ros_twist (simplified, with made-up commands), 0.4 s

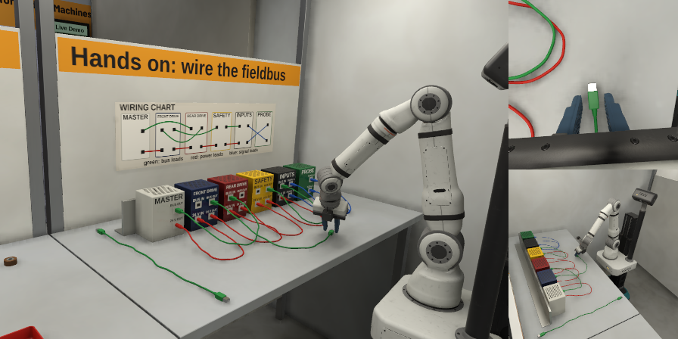R 428 -56 27, 11 -46 -88, -97 -23 0, 30. Base. Camera -142 1169 510, 59 -78 -21, -79 -61 6

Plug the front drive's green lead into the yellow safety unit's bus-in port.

twist: {linear: {x: 0.001, y: -0.001, z: -0.023}, angular: {x: 0.01, y: -0.01, z: 0.03}}
gripper: {position: 0.030}
cmd_vel: {linear: {x: 0.000, y: 0.000}, angular: {z: 0.000}}
